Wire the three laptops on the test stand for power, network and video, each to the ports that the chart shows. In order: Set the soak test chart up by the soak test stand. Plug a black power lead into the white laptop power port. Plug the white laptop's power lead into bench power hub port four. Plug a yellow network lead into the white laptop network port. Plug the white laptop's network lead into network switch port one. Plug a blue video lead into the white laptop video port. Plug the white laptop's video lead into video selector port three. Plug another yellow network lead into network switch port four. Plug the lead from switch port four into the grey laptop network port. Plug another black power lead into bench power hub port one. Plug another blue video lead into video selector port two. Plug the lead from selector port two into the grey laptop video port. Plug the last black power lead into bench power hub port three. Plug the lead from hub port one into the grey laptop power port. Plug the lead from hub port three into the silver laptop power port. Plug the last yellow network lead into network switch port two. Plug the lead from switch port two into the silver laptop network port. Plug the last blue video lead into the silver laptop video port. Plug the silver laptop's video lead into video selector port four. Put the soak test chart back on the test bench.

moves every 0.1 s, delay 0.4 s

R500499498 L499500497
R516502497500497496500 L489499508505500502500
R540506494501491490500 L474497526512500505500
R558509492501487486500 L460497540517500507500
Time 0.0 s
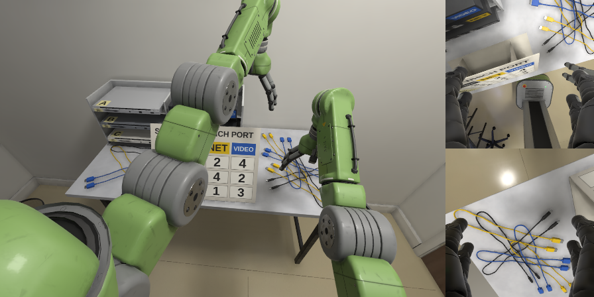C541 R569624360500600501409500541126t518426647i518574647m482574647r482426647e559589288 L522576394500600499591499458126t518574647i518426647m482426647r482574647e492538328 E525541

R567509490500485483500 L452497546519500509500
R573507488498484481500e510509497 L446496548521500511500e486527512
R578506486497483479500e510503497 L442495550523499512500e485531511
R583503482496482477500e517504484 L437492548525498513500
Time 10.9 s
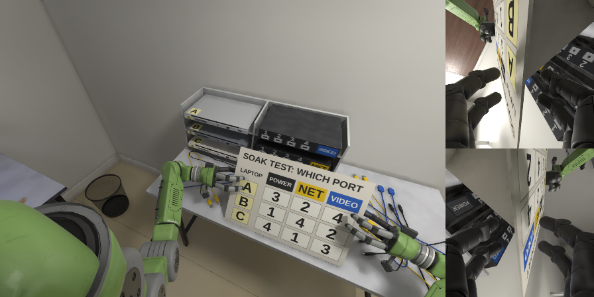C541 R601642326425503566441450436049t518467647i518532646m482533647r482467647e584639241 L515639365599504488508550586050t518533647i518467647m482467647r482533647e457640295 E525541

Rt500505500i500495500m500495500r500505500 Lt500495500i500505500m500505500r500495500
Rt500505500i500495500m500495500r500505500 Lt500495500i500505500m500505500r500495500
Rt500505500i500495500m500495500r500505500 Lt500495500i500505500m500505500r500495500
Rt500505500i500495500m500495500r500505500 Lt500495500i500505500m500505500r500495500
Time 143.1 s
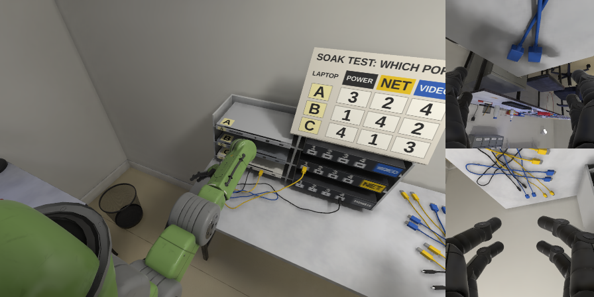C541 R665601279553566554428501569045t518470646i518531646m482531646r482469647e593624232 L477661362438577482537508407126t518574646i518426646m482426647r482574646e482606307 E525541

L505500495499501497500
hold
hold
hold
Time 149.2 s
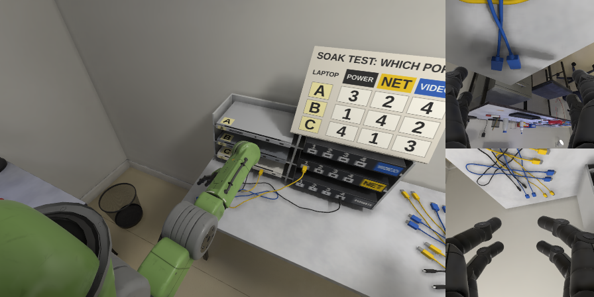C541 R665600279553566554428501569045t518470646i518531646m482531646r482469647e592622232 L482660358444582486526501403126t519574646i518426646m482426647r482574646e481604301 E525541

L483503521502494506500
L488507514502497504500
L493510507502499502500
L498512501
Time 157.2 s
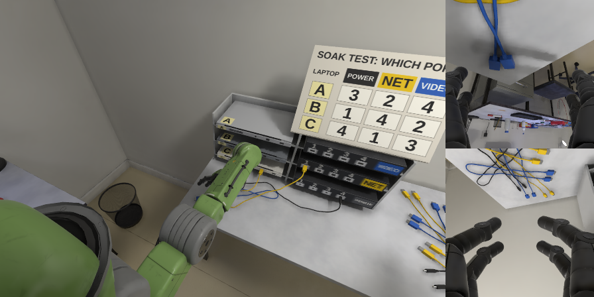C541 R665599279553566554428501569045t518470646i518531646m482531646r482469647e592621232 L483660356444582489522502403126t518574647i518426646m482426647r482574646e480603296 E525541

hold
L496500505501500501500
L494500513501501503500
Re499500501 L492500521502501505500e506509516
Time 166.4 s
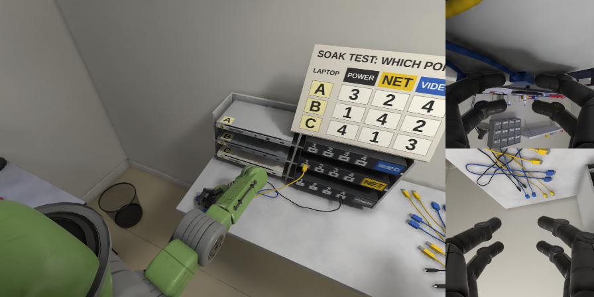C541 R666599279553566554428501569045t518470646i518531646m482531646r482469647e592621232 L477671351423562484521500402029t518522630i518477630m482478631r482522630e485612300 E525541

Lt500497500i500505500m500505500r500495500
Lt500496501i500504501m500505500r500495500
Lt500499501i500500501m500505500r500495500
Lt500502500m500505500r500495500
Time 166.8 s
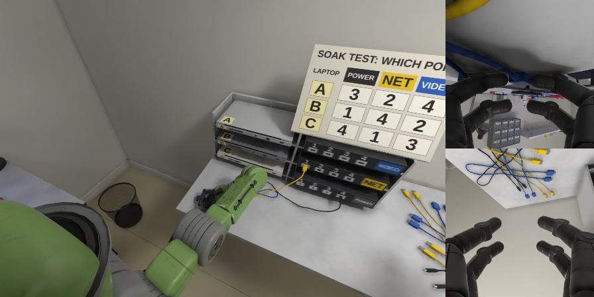C541 R666599279553566554428501569045t518470646i518531646m482531646r482469647e592621232 L477671351423562484521500402023t518519630i518479630m482484631r482516630e485612299 E525541

Li500499500m500505500r500495500
Lt500499500i500501500m500501499r500499499
Lt500493498i500509497m500508495r500492495
Lt500488495i500516492m500514489r500486489
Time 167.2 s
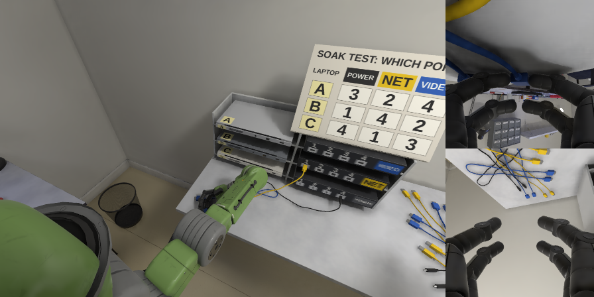C541 R665599279553566554428501569045t518470646i518531646m482531646r482469647e592621232 L478671351423562484521500402019t518517631i518481630m482490631r482510631e485612300 E525541

Re499500500 L498501498t500487493i500520489m500517487r500483487e500504500
L498498499i500518491r500484488e500501500
L498493499t501487493i500519491m500518488r500482488e500496501
L499487499i500518492m500516490r500484490
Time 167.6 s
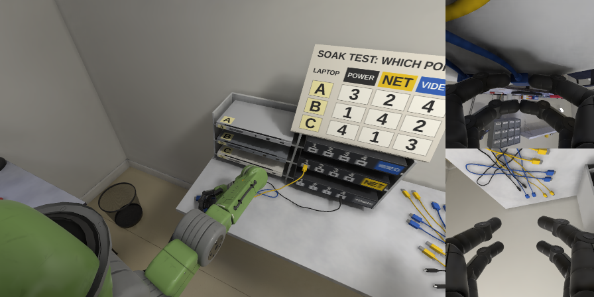C541 R665599279553566554428501569045t518470646i518531646m482531646r482469647e592620232 L478671351423562484521500402019t518517630i518482629m482493630r482507630e485612299 E525541

L499486499t500491495i500512495m500511494r500489494
L498486499t499494497i500508497m500507497r500493497
L498491499
Lt500493496
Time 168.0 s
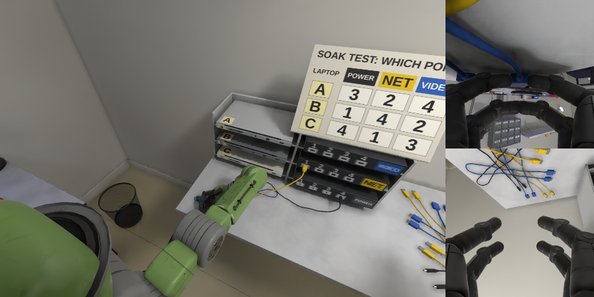C541 R665599279553566554428501569045t518470646i518531646m482531646r482469647e591621232 L477670350423561483521500402014t518515630i518484629m482495628r482505628e485613299 E525541

Lm500508495
hold
L500499499
L503498500500503500500
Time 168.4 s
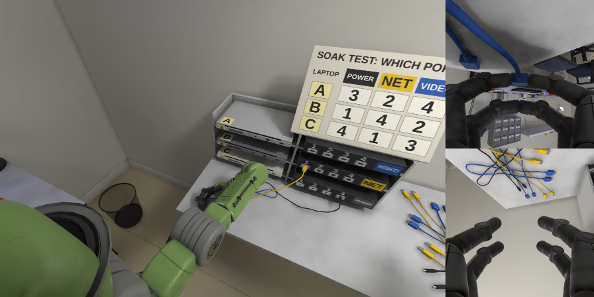C541 R665600279553566554428501569045t518470646i518531646m482531646r482469647e591621232 L477666350423562484521500402015t518515631i518484630m482494630r482505629e485609298 E525541

L506496501500508500500
L511493502500515500500
L517490503500522500500e500514479
L522489503500527500500e499511475
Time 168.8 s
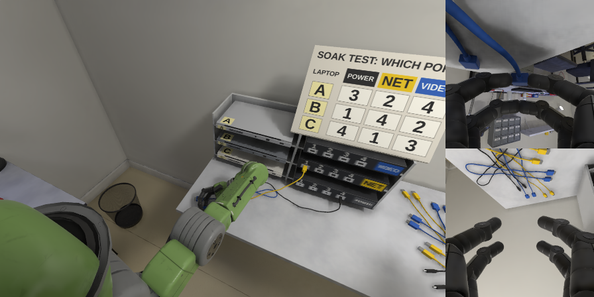C541 R665599279553566554428501569045t518470646i518531646m482531646r482469647e591621232 L477665350423561483521500402015t518515631i518484630m482494630r482505629e485609298 E525541

L525488503500529499500e497508475
Re500500501 L527488504500529499500e495510476
L527488504500530500500
L526488504500530500500t500492495i500510496m500510494r500491495
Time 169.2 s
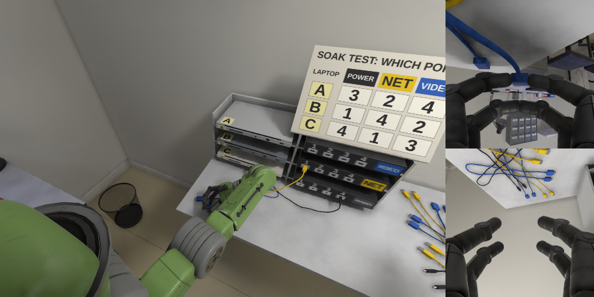C541 R665599279553566554428501569045t518470646i518531646m482531646r482469647e591621232 L482663352421562500500499400015t518515631i518484630m482494630r482505629e485613292 E525541

L524488504500529500500t500490494i500512494m500512492r500489493
L524490504500529500500t500489493i500514493m500514491r500487492
L525491503500530500500t500488492i500516491m500515489r500485490
L526494502499530500500t501487491i500518490m500517488r500484488
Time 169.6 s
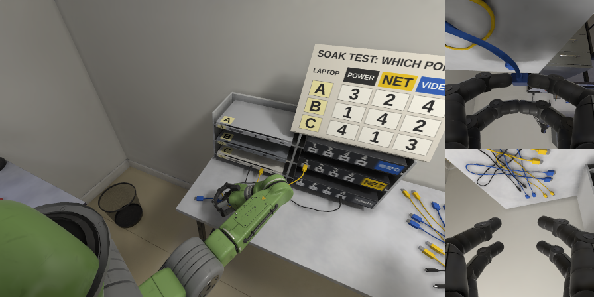C541 R665599279553566554428501569045t518470646i518531646m482531646r482469647e591620232 L494657356429562533458500409015t518515631i518484630m482494630r482505629e483616282 E525541

L526496502499530500500t501486491i500519490r500483488
L526497503500530499500
L526498503500530499500
L527499502500530500500
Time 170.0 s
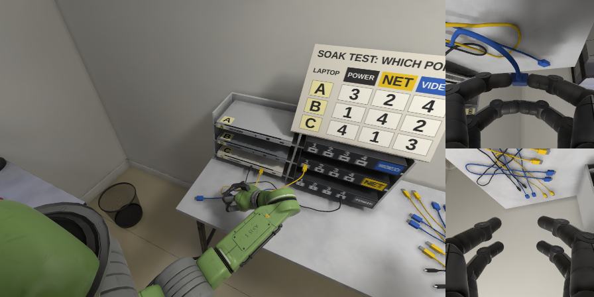C541 R665599279553566554428501569045t518470646i518531646m482531646r482469647e591620232 L506652359449562559424500435014t518514630i518484630m482495630r482505629e478620274 E525541

L528499501500530500500
L528500501499530499500
L528501502499529499500
L526504506500527499500
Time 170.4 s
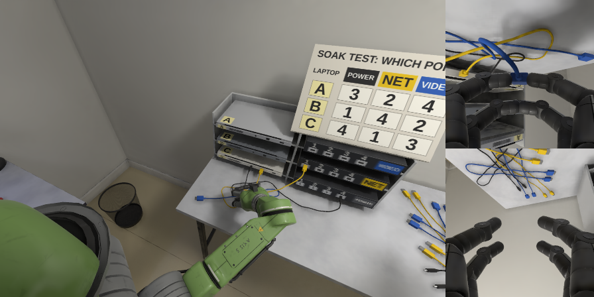C541 R665599279553566554428501569045t518470646i518531646m482531646r482469647e591620232 L520651361479563575403499474014t519514630i518484630m482495629r482505629e471623268 E525541

L525507511500523499500
L523514521500516499500
L522521531501509499500
L519525536501504499500
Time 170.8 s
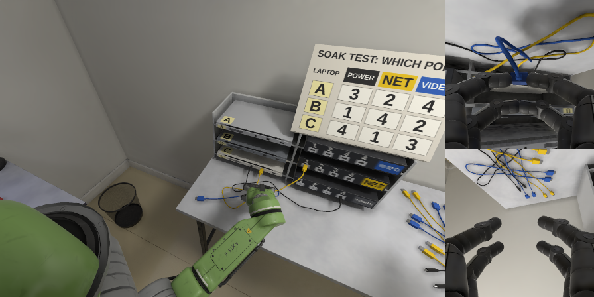C541 R666599279553566554428501569045t518470646i518531646m482531646r482469647e591620232 L534651362512564576401499517014t519514630i518484630m482495629r482505629e466624265 E525541

L517526537
L512521530501500499500t499486491i500521488m500519487r500481487
L507515520
L501508509500500499500
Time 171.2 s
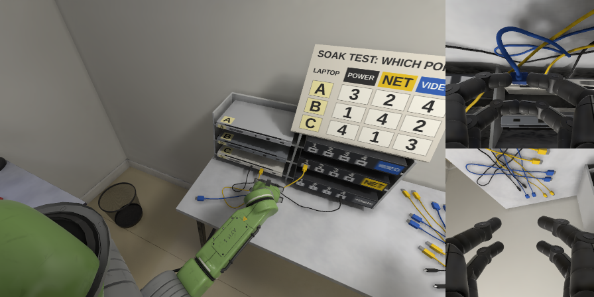C541 R666599279553566554428501569045t518470646i518531646m482531646r482469647e592620232 L546656370531563572409499540014t519514630i518484630m482495629r482505629e471625271 E525541

L499503503t501486492i500520489m500518488r500482488
Lt501490495i500515493m500513492r500488493
Lt501493497i500511496m500509496r500491496
Lm500510495
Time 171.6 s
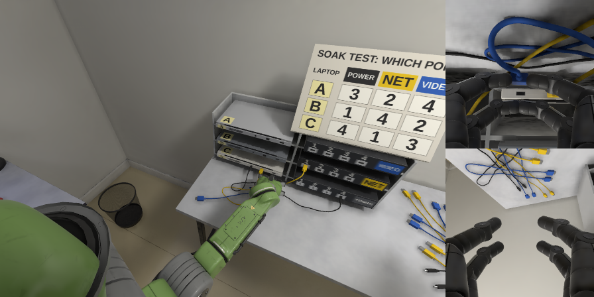C541 R665599279553566554428501569045t518470646i518531646m482531646r482469647e591620232 L552665382532561572409499542014t518514630i518484630m482495630r482505629e478626280 E525541

L500499502501500499500t500492496r500491495
L500497504502501498500
L501495508502502498500
L502495510503503498500
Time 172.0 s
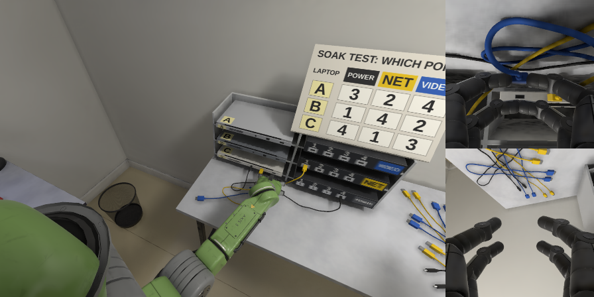C541 R665598279553566554428501570045t518470646i518531646m482531646r482469647e591620232 L552665384533561572409499542014t519514631i518484630m482495630r482505630e479626281 E525541

L502495510503502498500
L502495509
L502495507
L501498503
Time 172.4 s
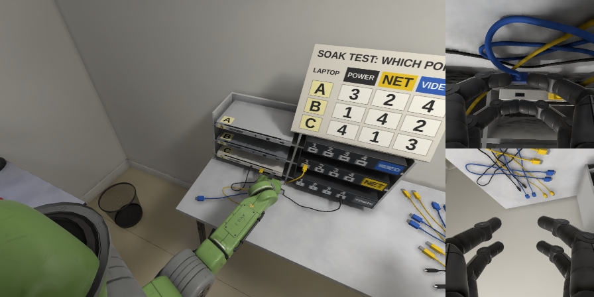C541 R665599279553566554428501569045t518470646i518531646m482531646r482469647e591620232 L552664385535559573410500543014t519514631i518483631m482494631r482505630e479627281 E525541

L500498501
hold
hold
hold
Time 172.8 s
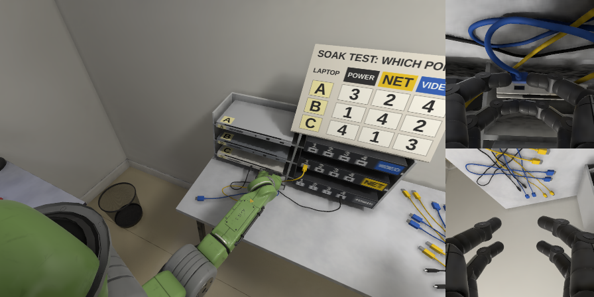C541 R665599279553566554428501569045t518470646i518531646m482531646r482469647e591620232 L554663389537557573411500545014t519514631i518483631m482494631r482505630e480626284 E525541

L500497501502501499500
L500493502504501498500
L500494503
L500496502
L501498502
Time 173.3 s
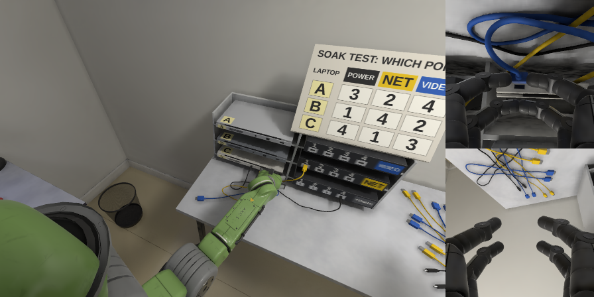C541 R665599279553566554428501569045t518470646i518531646m482531646r482469647e591620232 L554662390537557574411501545014t519514631i518483631m482494631r482505630e480626284 E525541

L501499503
L500499504
Lt500492495i500513494m500511493r500489493
L500499503t500490495i500515493m500513492r500487492
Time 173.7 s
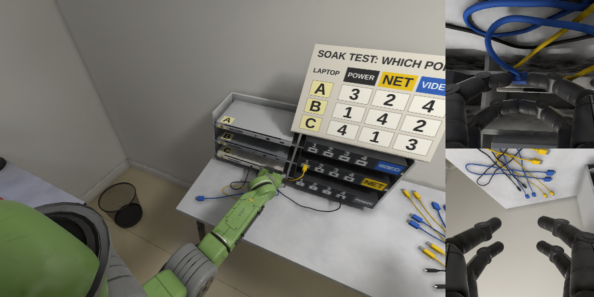C541 R665599279553566554428501569045t518470646i518531646m482531646r482469647e591620232 L555660391539554575411500545014t519514631i518484631m482494631r482505630e480626284 E525541

Lt500489494i500517492m500515491r500486491
Lt499488493i500519490m500517489r500484489
Lt499486492i500520489m500518487r500482488
Lt500483489i500525484m500522482r500478483
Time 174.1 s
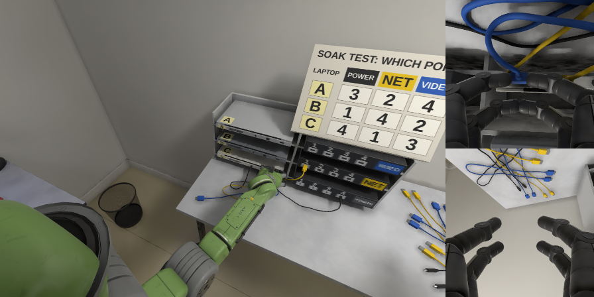C541 R665599279553566554428501569045t518470646i518531646m482531646r482469647e591620232 L555660392539554575411500546014t519514631i518483631m482494631r482505630e481626285 E525541

L501499503t500481487i500528481m500526479r500475479
L502499505t500480486i500529480m500526478r500474478
L502500506
L503499507
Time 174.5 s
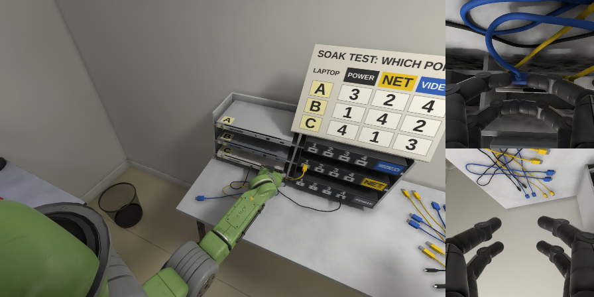C541 R666599279553566554428501569045t518470646i518531646m482531646r482469647e591620232 L555660392538554575411500546014t518514631i518484630m482495630r482505630e481626286 E525541

L504498509
L504498510
L503498508
L503499509
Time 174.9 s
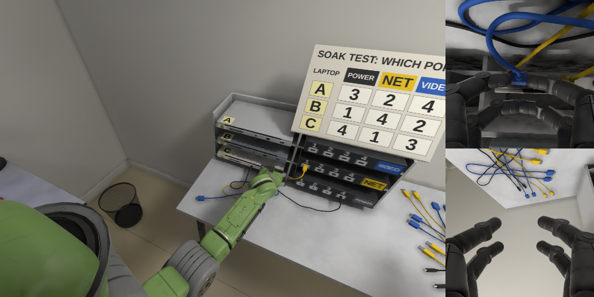C541 R666598279553566554428501569045t518470646i518531646m482531646r482469647e592620232 L556661393538554575411500545014t518514631i518483630m482495630r482505630e482626287 E525541

L504500510
L504501510
L505500510
hold
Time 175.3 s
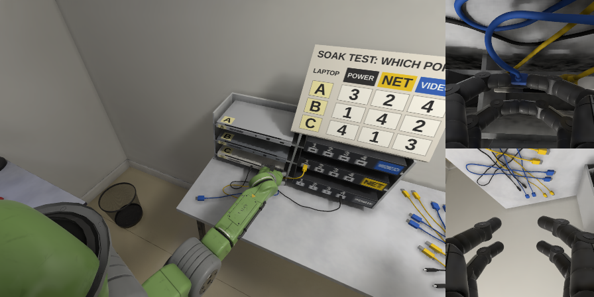C541 R666598279553566554428501569045t518470646i518531646m482531646r482469647e592620233 L556661394538555575411500545014t518514630i518483630m482495630r482505630e483625288 E525541

L505499509
L504499508
L502499506
L501500504
